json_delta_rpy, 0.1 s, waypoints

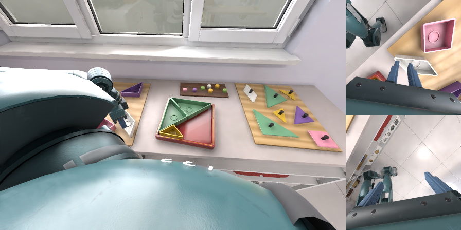R 287 -385 310, 0 0 -100, 0 -100 0, 110. L 193 413 99, 0 0 -100, 28 96 0, 23. Base. Head 40 50. Camera 88 49 525, 49 41 -77, 64 -77 0

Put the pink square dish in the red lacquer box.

{"right": {"position": {"x": 0.1, "y": 0.0, "z": 0.0}}, "left": {"position": {"x": -19.3, "y": 23.0, "z": 0.0}, "rotation": {"roll": 0.0, "pitch": 0.0, "yaw": 12.2}, "grip": 0.18}, "base": {"forward": -0.3, "left": 0.1, "turn_left": 0.0}, "head": {"pan": -0.7, "tilt": -0.1}}
